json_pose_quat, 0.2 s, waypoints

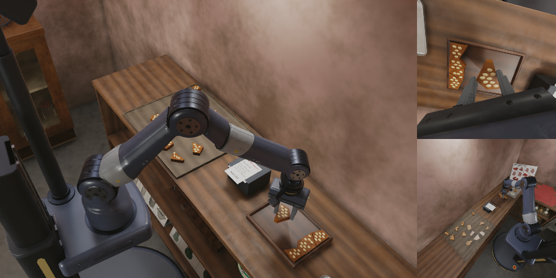R 535 -280 120, 0 0 -100, -56 83 0, 43. Base. Camera -22 -787 1130, 35 63 -69, 87 -49 0
{"arm": {"position": [0.535, -0.280, 0.120], "rotation": [0.001, 0.293, -0.956, -0.002], "gripper": 0.043}, "base": [0.000, 0.000, 0.000]}

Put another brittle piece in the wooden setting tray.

{"arm": {"position": [0.536, -0.317, 0.110], "rotation": [0.002, 0.251, -0.968, -0.002], "gripper": 0.038}}
